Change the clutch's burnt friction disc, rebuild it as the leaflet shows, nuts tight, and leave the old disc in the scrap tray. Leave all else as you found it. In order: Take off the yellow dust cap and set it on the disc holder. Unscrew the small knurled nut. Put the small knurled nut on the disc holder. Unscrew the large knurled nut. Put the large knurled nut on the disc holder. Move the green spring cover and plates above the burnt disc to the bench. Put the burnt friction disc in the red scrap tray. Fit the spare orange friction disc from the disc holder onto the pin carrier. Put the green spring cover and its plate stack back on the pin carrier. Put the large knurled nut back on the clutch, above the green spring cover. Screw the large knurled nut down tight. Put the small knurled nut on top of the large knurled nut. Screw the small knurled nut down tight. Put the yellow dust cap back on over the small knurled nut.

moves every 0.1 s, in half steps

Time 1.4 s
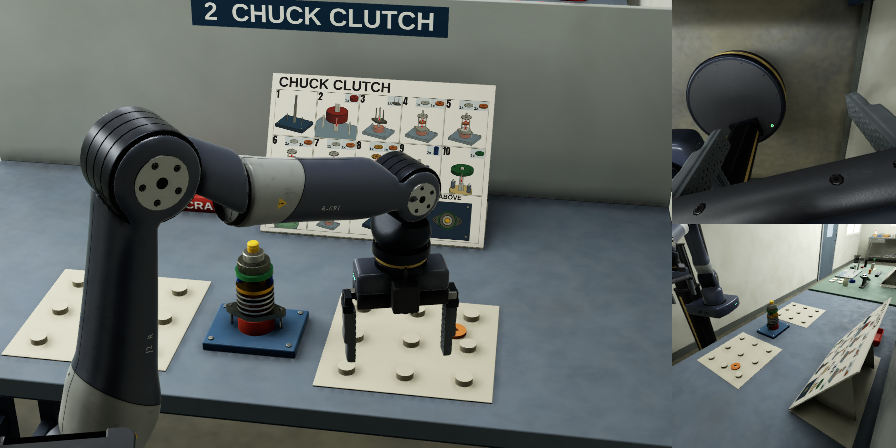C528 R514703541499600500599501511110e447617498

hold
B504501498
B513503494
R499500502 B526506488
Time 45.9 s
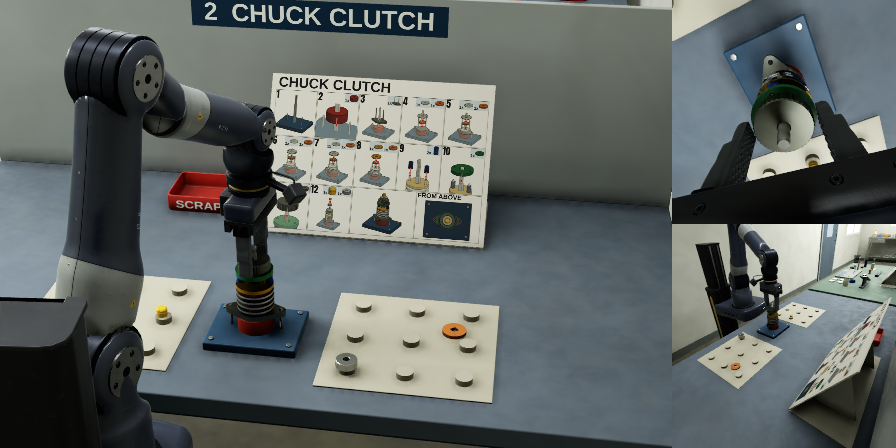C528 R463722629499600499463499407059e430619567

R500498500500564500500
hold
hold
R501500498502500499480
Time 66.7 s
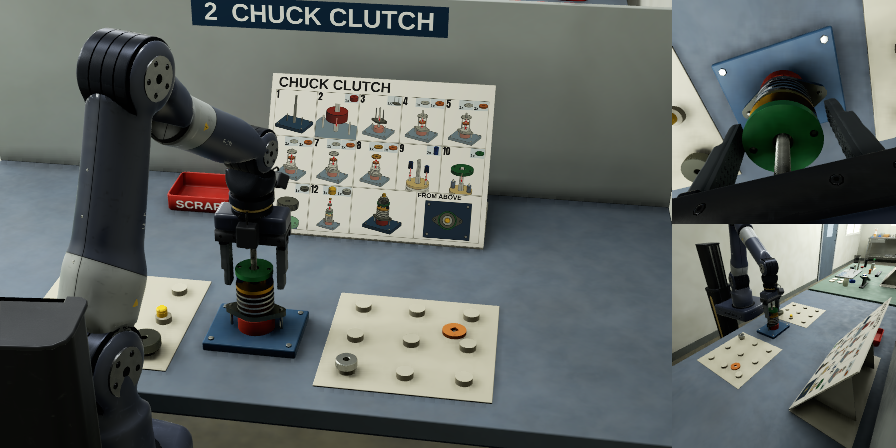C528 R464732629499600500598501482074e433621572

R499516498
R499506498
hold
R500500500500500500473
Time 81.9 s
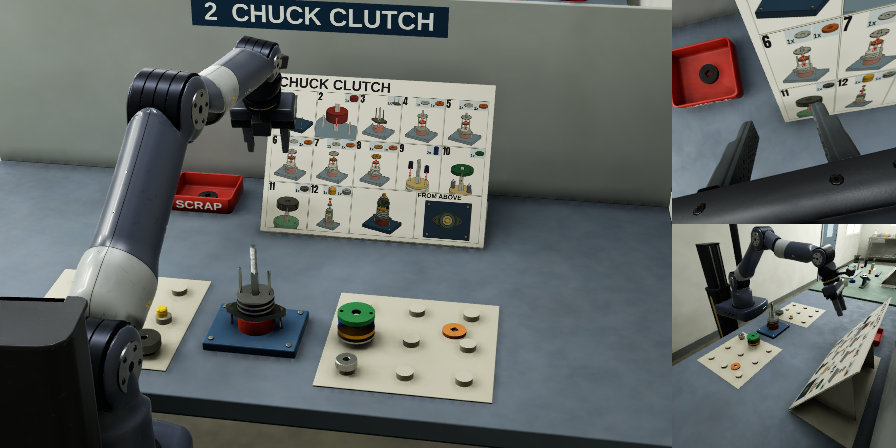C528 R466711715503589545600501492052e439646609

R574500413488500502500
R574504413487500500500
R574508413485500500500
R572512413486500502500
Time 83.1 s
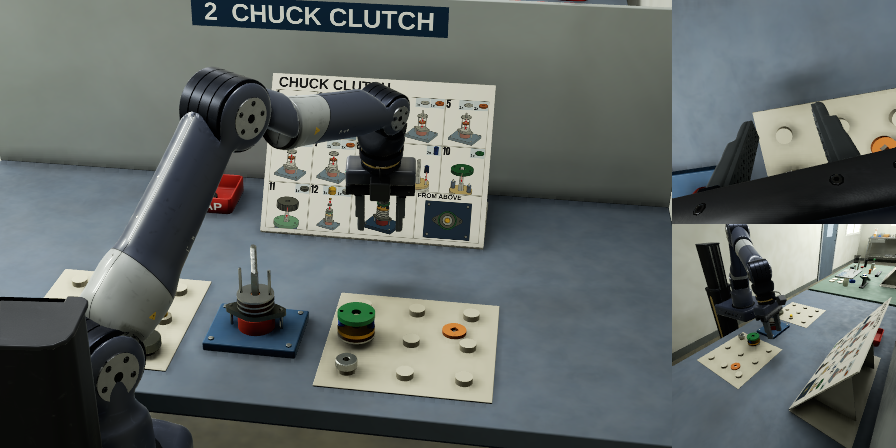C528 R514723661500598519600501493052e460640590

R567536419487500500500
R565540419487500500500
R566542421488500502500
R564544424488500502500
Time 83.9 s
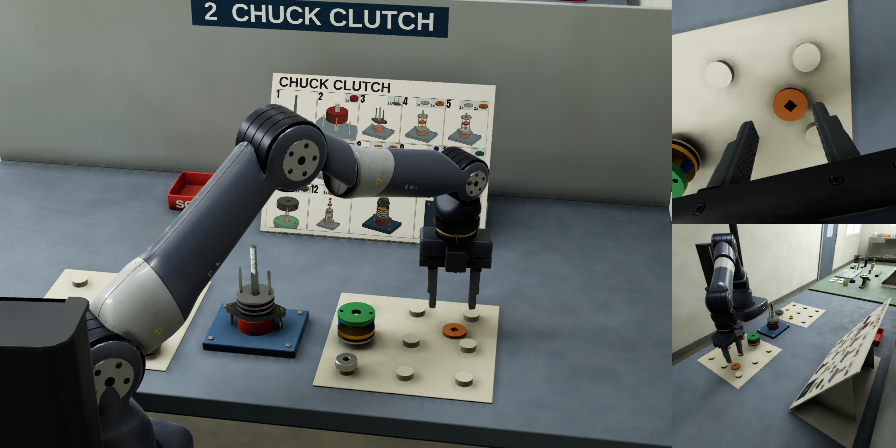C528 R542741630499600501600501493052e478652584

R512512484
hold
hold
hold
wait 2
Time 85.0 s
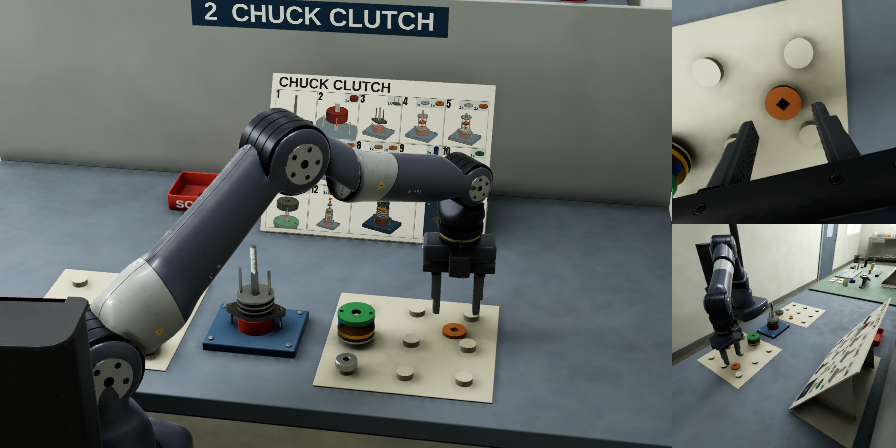C528 R543743628499600500600501492052e479653584

R499532502500478500500
R499538502500484500500
R498534501
R498526501
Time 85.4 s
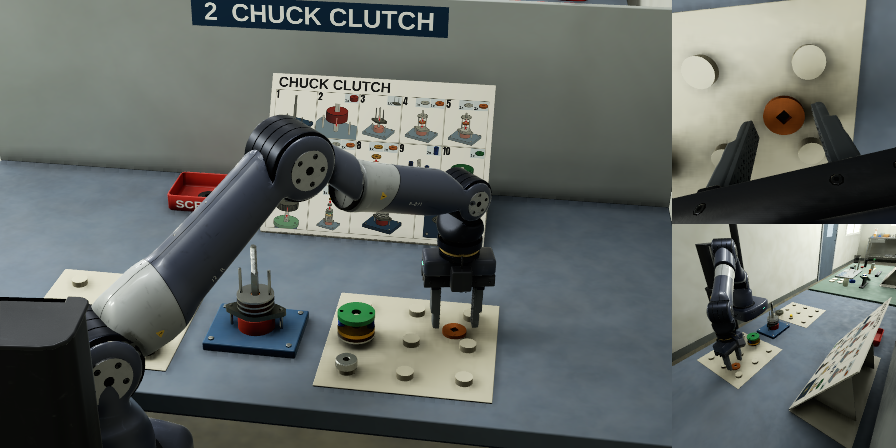C528 R543751629499600500600501503052e481656586

R498516499
hold
R499500498
R499498498499500498474
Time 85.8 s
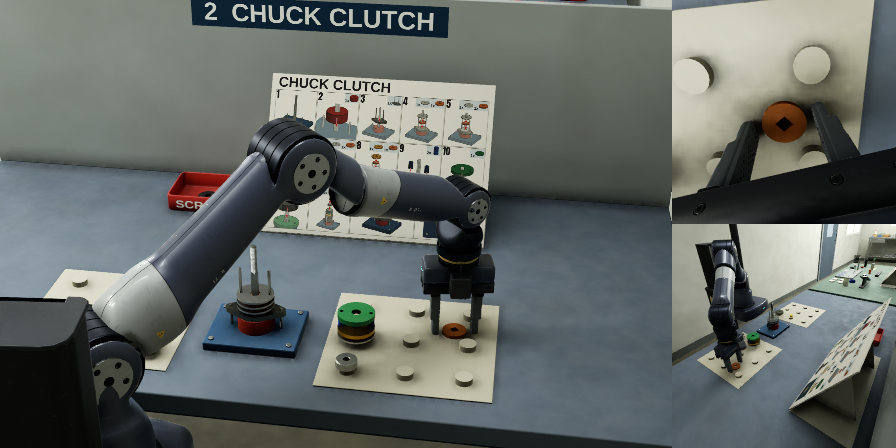C528 R543753629499600500600501503052e481657586

hold
R498498501
hold
hold
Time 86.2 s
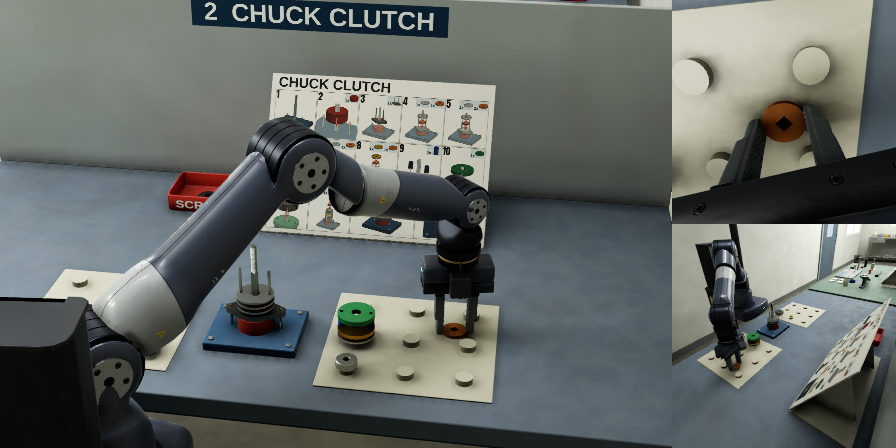C528 R543753629500600500600500503038e481657586

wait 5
R499500498
hold
hold
R499488498
R497474497500498500500
R487450500500494500500
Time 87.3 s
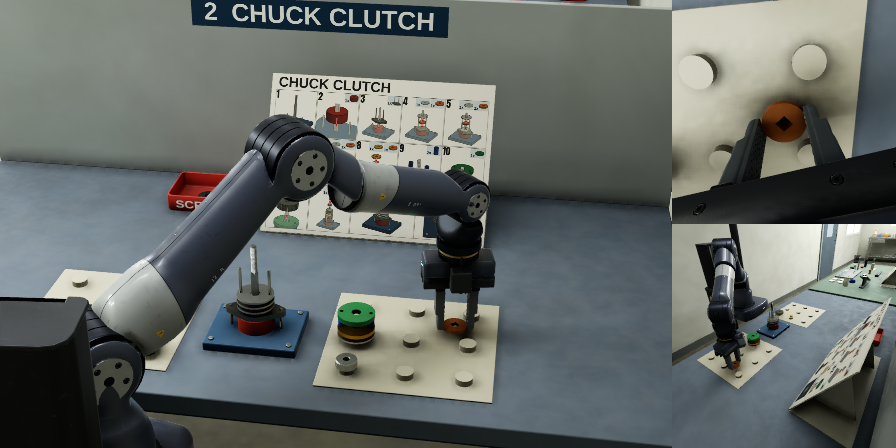C528 R543749628500600500600500504038e480656586

R475430499500488500500
R454420501500480500500
R435420501501474502500
R421426501501472502500
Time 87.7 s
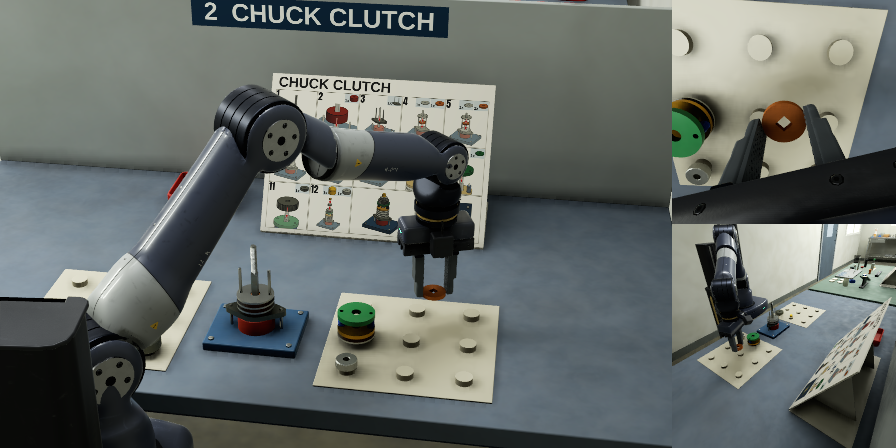C528 R532733629499600500598501520038e471644583

R415432501500472500500
R408440501500470500500
R406446502498470501500
R403450503499472502500
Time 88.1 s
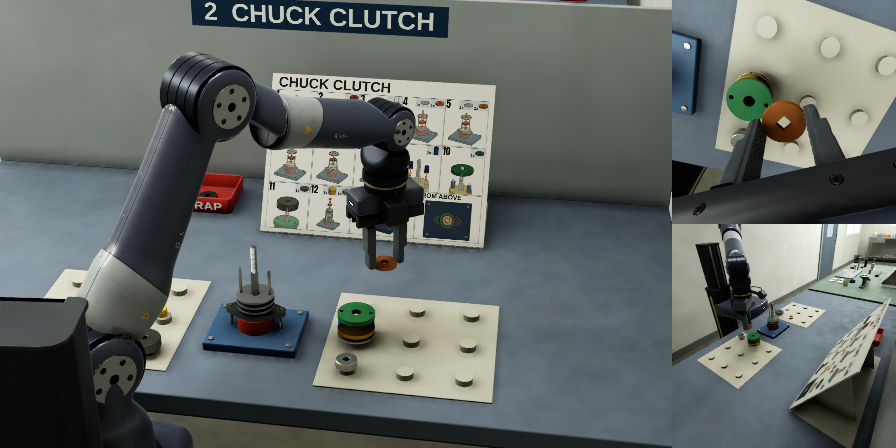C528 R514721629500600500592500539038e456631577

R403456503501472502500
R400458501500472500500
R398462502500472500500
R396466503501470502500
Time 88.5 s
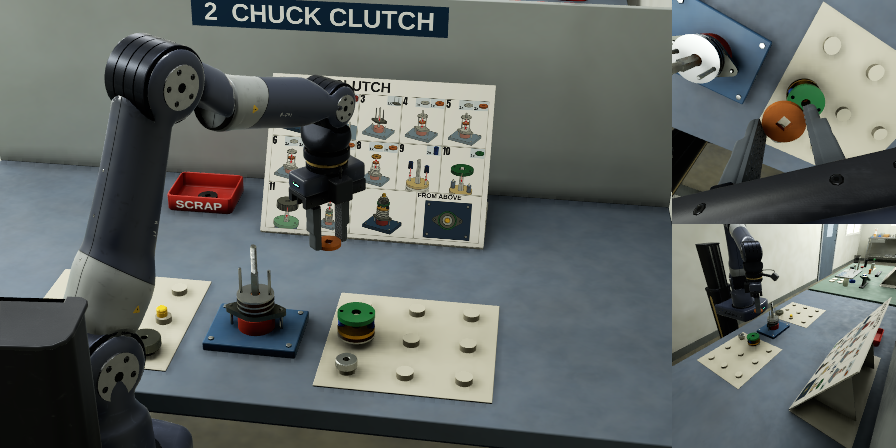C528 R492712629500600500582500558038e441622570

R396472503501470502500
R396478503501472502500
R400488501499474502500
R423506503498478501500
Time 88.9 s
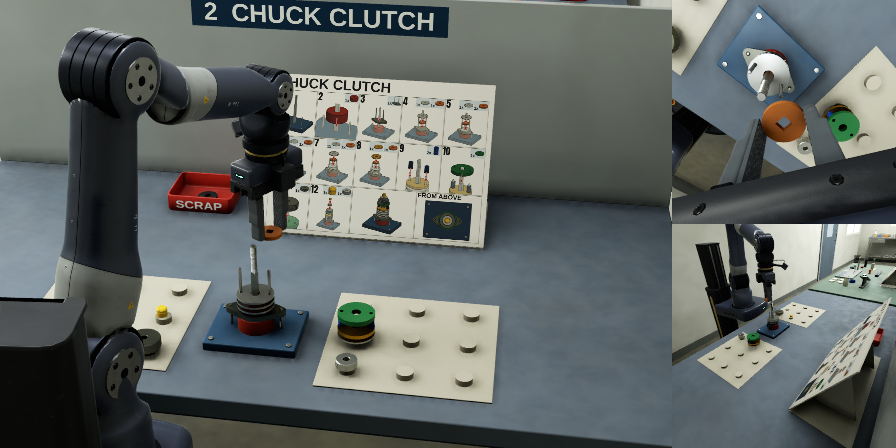C528 R468708629500600499566501575038e429617563

R453520502500484500500
R477522501501492502500
R494518500
R502512499
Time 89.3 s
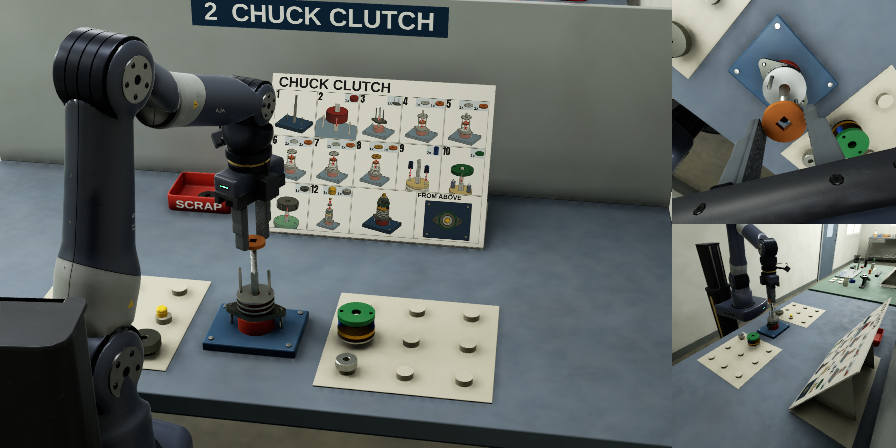C528 R463712629499600500561501579038e428617563

R501510498
R499508498
R500506500
hold
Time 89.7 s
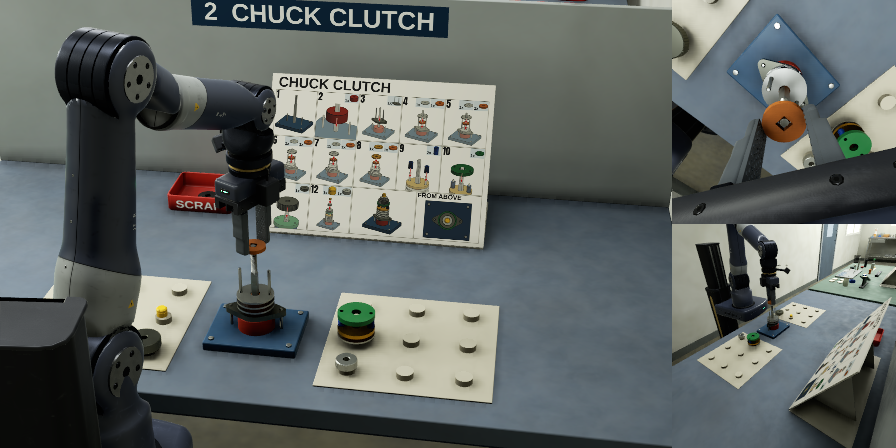C528 R463714629499600500562501579038e428617563

hold
hold
R499512498
R499526498
R500538500
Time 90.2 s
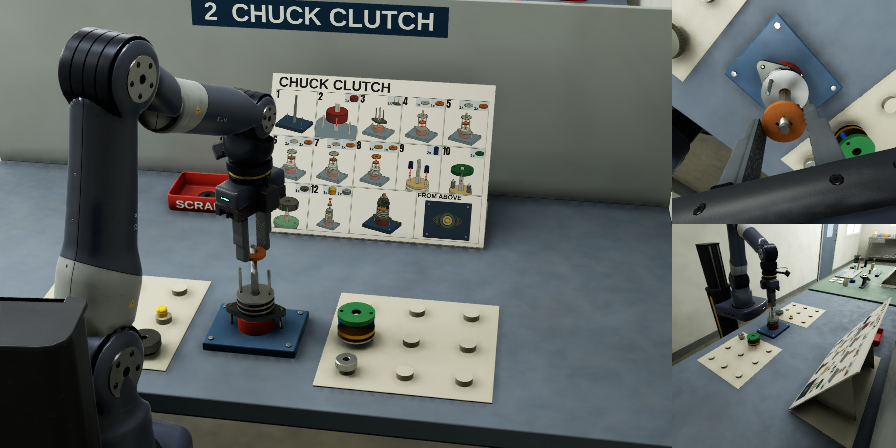C528 R463717629499600499562501579038e429618565

R500544500
R499538498
R500524500
R500516500
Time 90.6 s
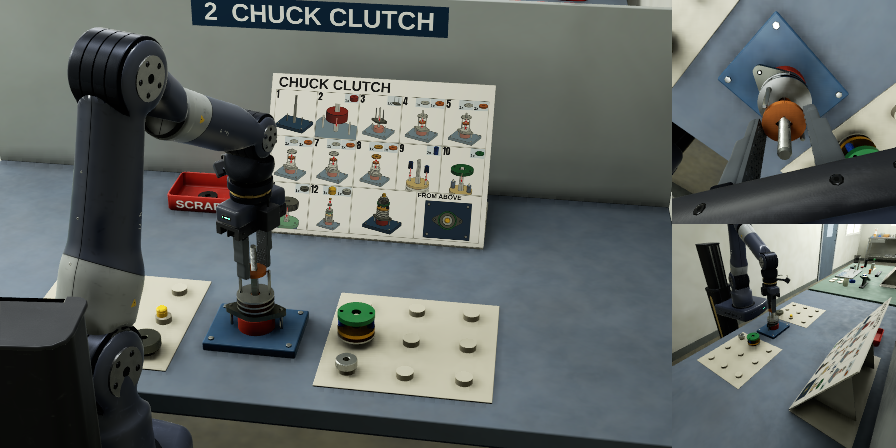C528 R463725629499600499562501579038e431619568

R499512498
hold
hold
hold
R502506499
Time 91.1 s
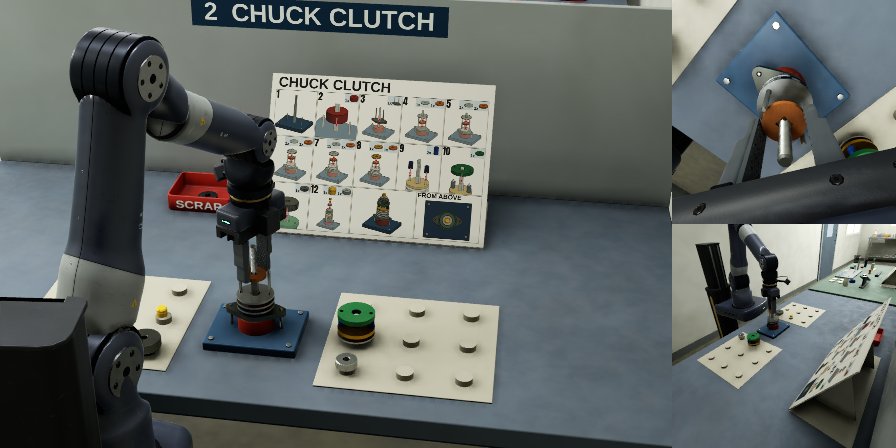C528 R463727629499600500562501579038e431619569

R502514499
R499522498
R499526498
R499526498
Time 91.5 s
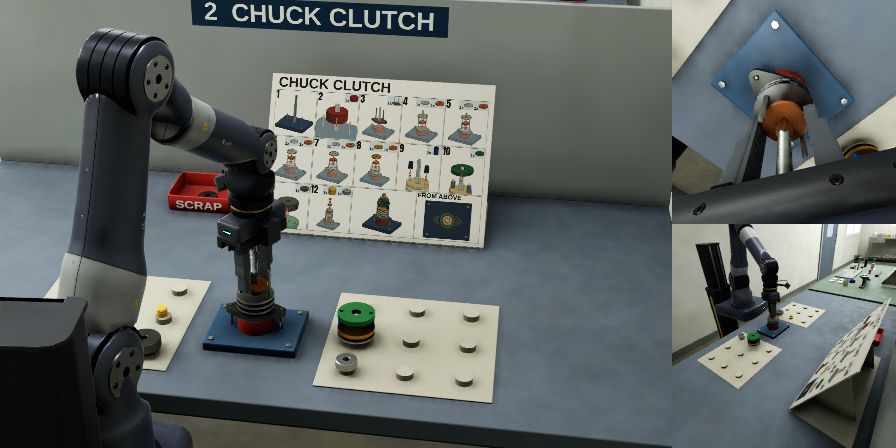C528 R463732629499600500562501579038e432620571

R499520498
R499512498
R500506500500500500514
hold
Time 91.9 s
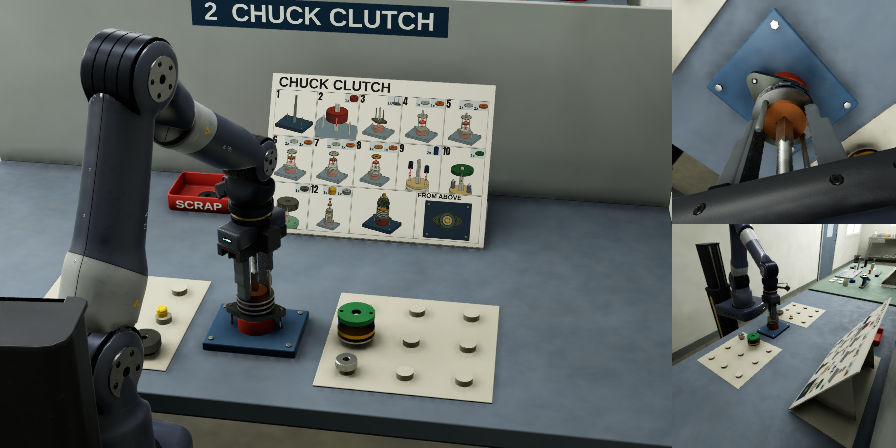C528 R463734629499600500562501579045e433621573

hold
R499500498
hold
hold
hold
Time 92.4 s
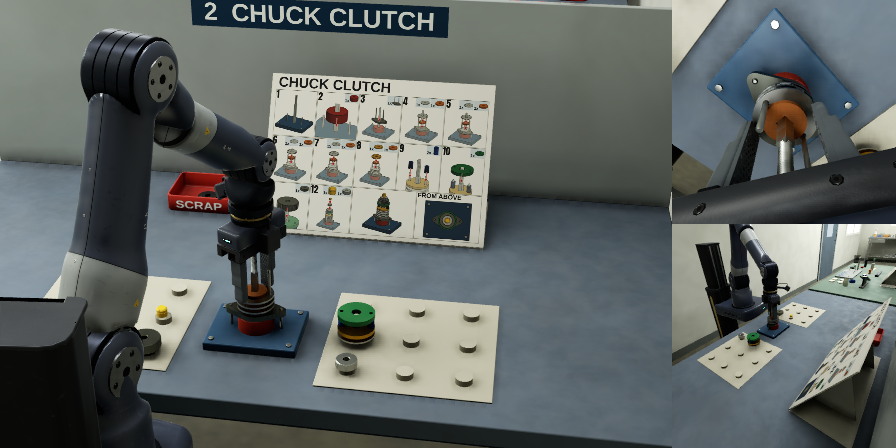C528 R463734629499600500562501579052e433621573

R502482499
R502462499
R499440498
R499424498
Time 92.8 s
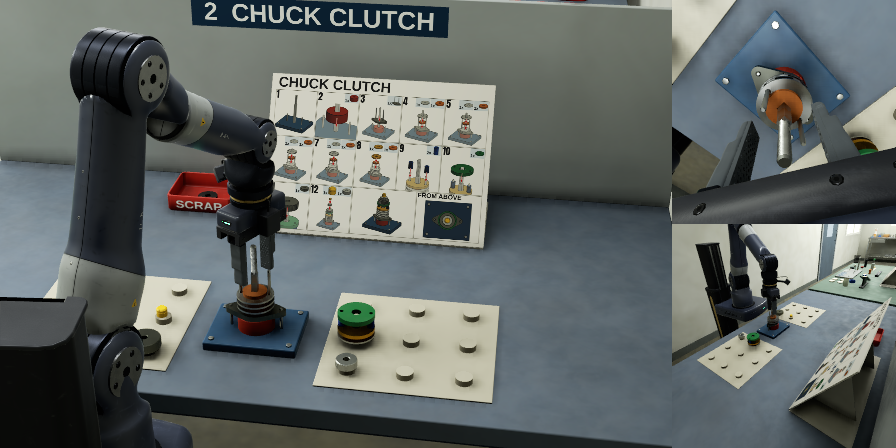C528 R463724629499600500562501579052e431619569

R500418500
R502424499
R510438497500512500500
R524458495500526500522
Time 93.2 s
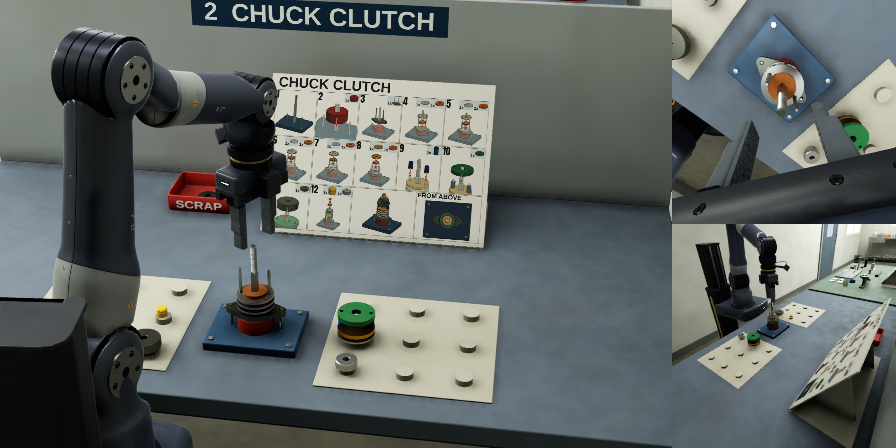C528 R465709629500600500566500575052e427617562

R546488494500540500500
R567518492498550501500
R578544489498556501500
R580558488500556500500
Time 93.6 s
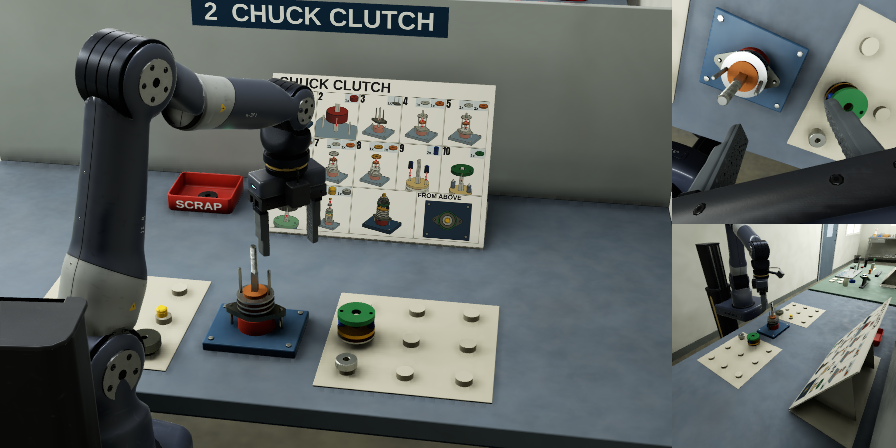C528 R479715627499600499590501545074e433619566

R582564487502558499500
R580566488499558498500
R576566489499556498500
R572562490499554498500
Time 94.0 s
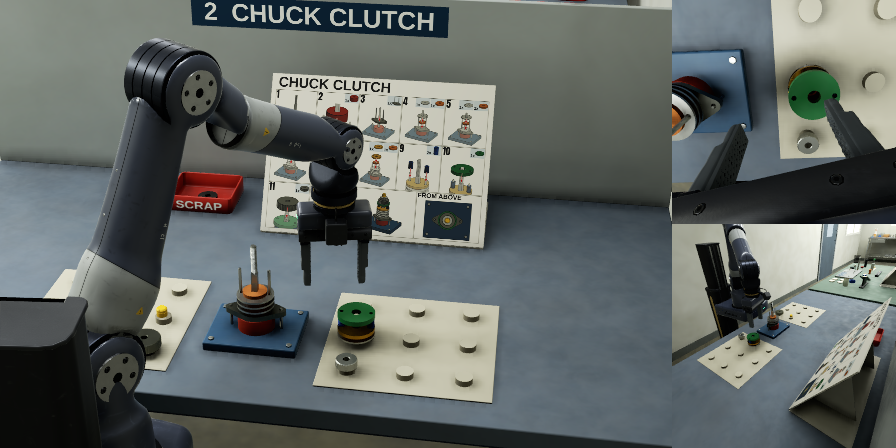C528 R497729625499600499600501503074e446625574

R554546492500544500500
R534528494502532499500
R516512497501518498500
hold
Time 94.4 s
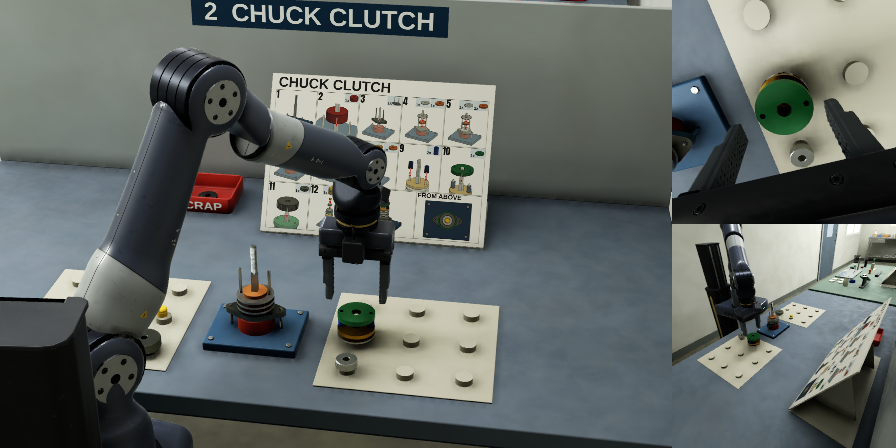C528 R503735625499600500598501482074e453629577

hold
hold
R499516498
R499536498
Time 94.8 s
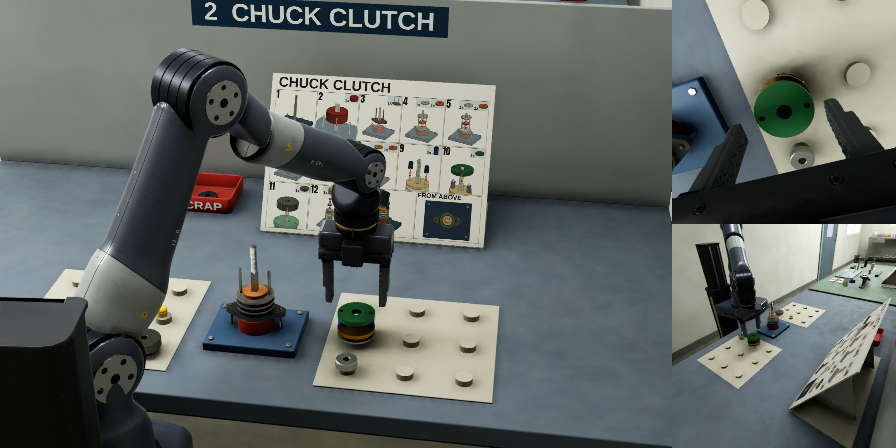C528 R503737625499600500598501482074e453629577

R500550500
R500556500
R499548498
R499538498
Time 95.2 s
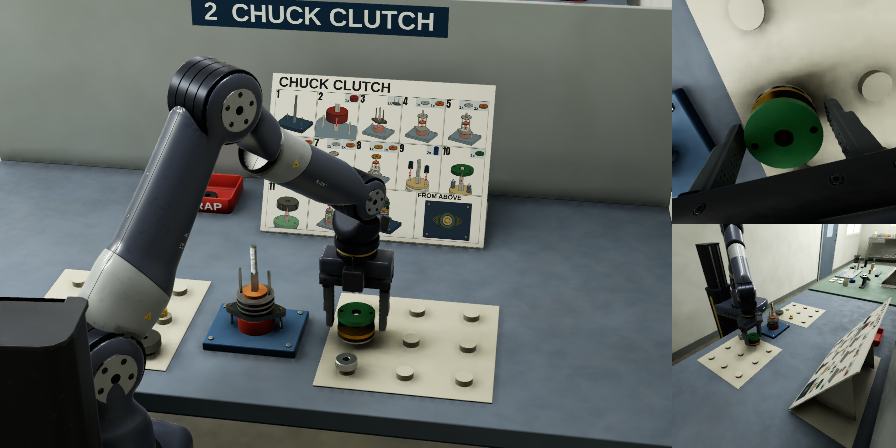C528 R503748625499600500598501482074e458633581

R498526499
R498516499
R500506500
R500502500
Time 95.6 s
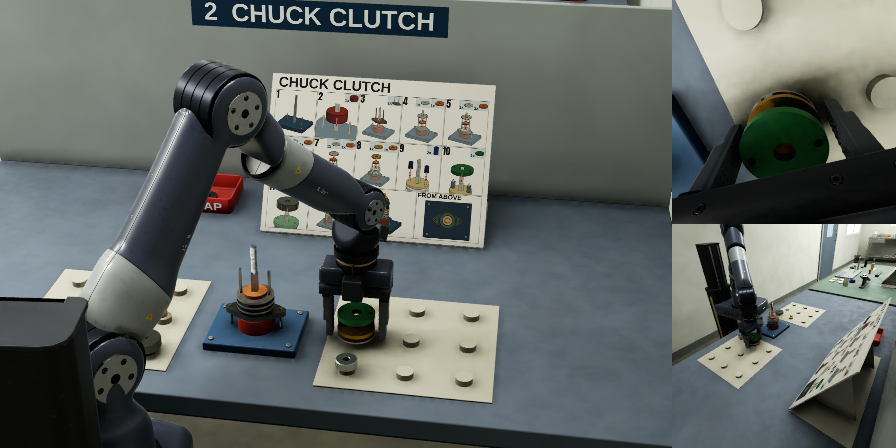C528 R503752625499600500598500482074e459635583

hold
R499500498500500500473
hold
hold
hold
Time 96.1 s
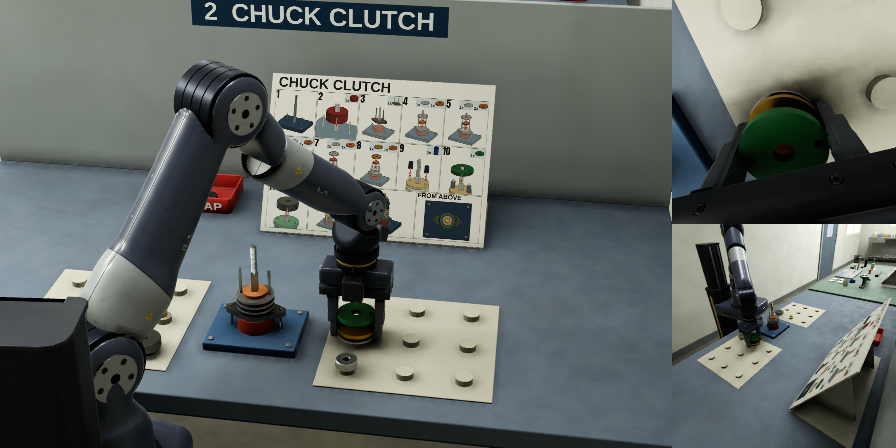C528 R503752625499600500598501482060e459635583

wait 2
R499494498
R499490498
R500486500
R498478501
